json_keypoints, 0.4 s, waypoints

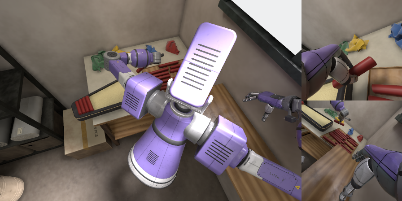R 331 -270 372, 0 0 -100, 47 88 0, 96, tips 15 -12 123, 21 106 124, 4 106 125, -13 107 122. L 409 481 126, 1 16 -99, -7 -98 -16, 10, tips 15 -29 124, 15 -65 125, 6 -45 63, -10 -43 55. Base. Camera -229 -63 1006, 41 30 -86, 60 -80 0
{"right": {"points": [331.1, -270.3, 492.4, 303.5, -321.6, 372.5, 357.7, -219.0, 372.3], "thumb": [15.0, -12.0, 123.1], "index": [21.1, 105.7, 124.2], "middle": [4.0, 106.2, 125.3], "ring": [-12.5, 106.7, 121.6]}, "left": {"points": [408.3, 461.9, 244.3, 408.2, 466.3, 123.4, 410.3, 496.2, 128.3], "thumb": [15.2, -29.5, 124.3], "index": [14.9, -65.1, 125.4], "middle": [6.5, -44.7, 62.8], "ring": [-10.0, -43.2, 55.4]}, "base": [0.0, 0.0, 0.000]}

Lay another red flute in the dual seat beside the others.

{"right": {"points": [331.1, -270.3, 492.4, 303.5, -321.6, 372.5, 357.7, -219.1, 372.3]}, "left": {"points": [336.2, 506.4, 244.8, 332.7, 523.1, 125.6, 329.6, 542.4, 130.1], "thumb": [15.2, -38.5, 122.3], "index": [16.1, -55.9, 123.2]}, "base": [-0.2, 0.0, 0.000]}
